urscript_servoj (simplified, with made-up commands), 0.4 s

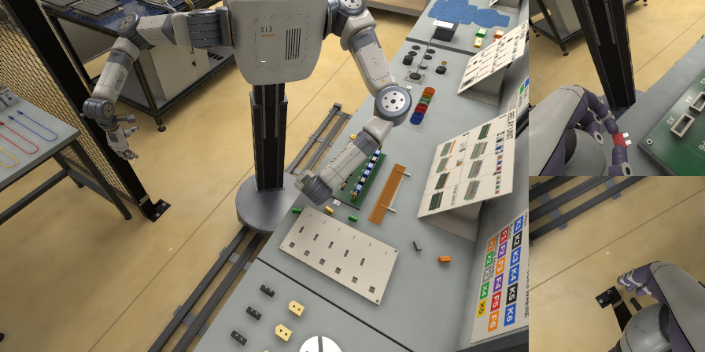R joints 107 134 -129 102 71 -75 -4, 62 -583 101, -66 24 -71, 67 -24 -71, 96, tips 15 -12 123, 21 106 124, 4 106 125, -13 107 122, -28 104 102. L joints 68 12 -113 69 113 -87 -96, 377 91 45, -15 40 -90, 93 36 0, 6, tips 17 -31 107, 18 -61 108, 6 -44 65, -10 -42 58, -21 -41 53. Torso joints 820. Base. Camera 984 -191 910, -62 9 -78, 17 99 -2
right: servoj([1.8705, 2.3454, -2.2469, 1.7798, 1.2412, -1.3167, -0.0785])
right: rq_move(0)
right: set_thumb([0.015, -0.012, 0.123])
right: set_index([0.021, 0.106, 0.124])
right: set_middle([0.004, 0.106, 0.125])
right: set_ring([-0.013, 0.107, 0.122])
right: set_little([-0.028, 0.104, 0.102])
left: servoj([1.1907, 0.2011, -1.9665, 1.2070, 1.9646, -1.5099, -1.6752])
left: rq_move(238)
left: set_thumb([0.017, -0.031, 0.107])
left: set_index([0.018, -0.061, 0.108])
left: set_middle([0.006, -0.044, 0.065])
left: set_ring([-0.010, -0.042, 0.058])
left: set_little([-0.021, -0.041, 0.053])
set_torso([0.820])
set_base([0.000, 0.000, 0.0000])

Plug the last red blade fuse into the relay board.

right: servoj([1.8706, 2.3453, -2.2472, 1.7789, 1.2412, -1.3162, -0.0793])
left: servoj([1.1561, 0.5685, -1.8664, 1.4647, 2.0314, -1.1249, -1.3728])
left: rq_move(255)
left: set_thumb([0.017, -0.035, 0.104])
left: set_index([0.019, -0.054, 0.104])
left: set_middle([0.006, -0.045, 0.064])
left: set_ring([-0.010, -0.043, 0.058])
left: set_little([-0.022, -0.041, 0.051])
set_base([0.000, 0.000, 0.0003])
